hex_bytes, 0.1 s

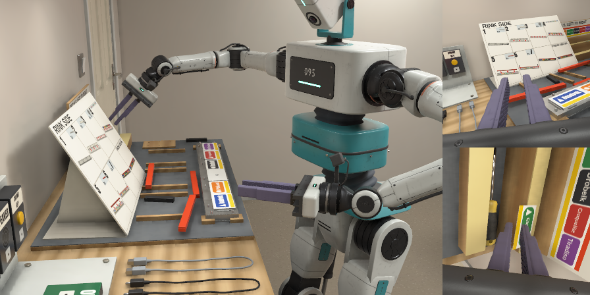R -389 409 1767, -69 73 -7, -72 -69 -7, 14. L 50 401 1045, -94 0 33, 33 0 94, 24. Base. Camera 531, 0 28 96, 100 1 0

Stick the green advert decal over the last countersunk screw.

7F9807805800800800E3B800800800800800800D01800800800
